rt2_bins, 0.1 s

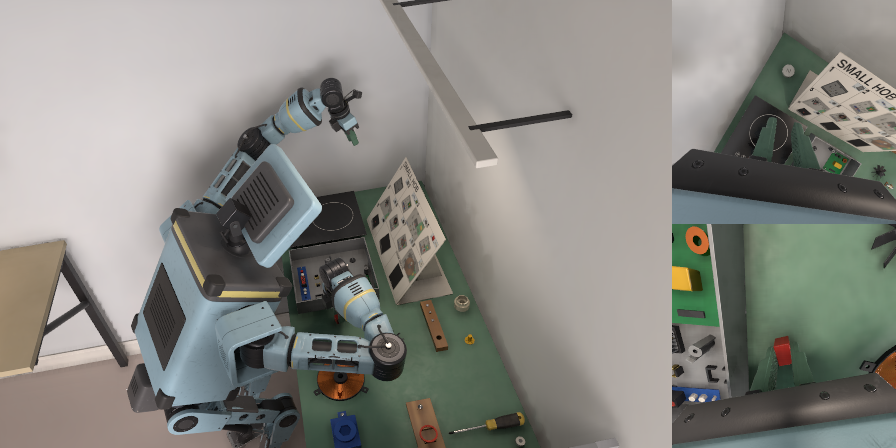R 368 -130 25, 0 1 -100, -1 -100 -1, 19. L 663 270 353, 29 -1 -96, 0 -100 1, 22. Base. Camera -58 -1140 1454, 30 67 -68, 88 -47 -8

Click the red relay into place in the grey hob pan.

0 128 128 133 128 128 128 255 128 128 128 128 128 128 204 128 128 128
